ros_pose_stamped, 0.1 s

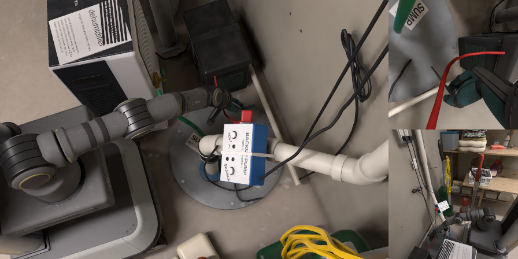R 632 136 197, 63 -47 -61, 1 80 -60, 12, tips 13 26 104, 18 48 106, 3 52 105. Camera 414 -348 1455, 3 35 -94, 95 -30 -9
pose: {position: {x: 0.6319, y: 0.1358, z: 0.1974}, orientation: {x: -0.103, y: 0.892, z: -0.302, w: 0.320}}
gripper: {position: 0.0120}
thumb: {thumb_x: 0.0132, thumb_y: 0.0256, thumb_z: 0.1043}
index: {index_x: 0.0176, index_y: 0.0478, index_z: 0.1057}
middle: {middle_x: 0.0034, middle_y: 0.0525, middle_z: 0.1049}

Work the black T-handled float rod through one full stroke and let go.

pose: {position: {x: 0.6319, y: 0.1360, z: 0.1973}, orientation: {x: -0.103, y: 0.892, z: -0.302, w: 0.321}}
gripper: {position: 0.0039}
thumb: {thumb_x: 0.0122, thumb_y: 0.0296, thumb_z: 0.1043}
index: {index_x: 0.0176, index_y: 0.0418, index_z: 0.1047}
middle: {middle_x: 0.0034, middle_y: 0.0485, middle_z: 0.1049}
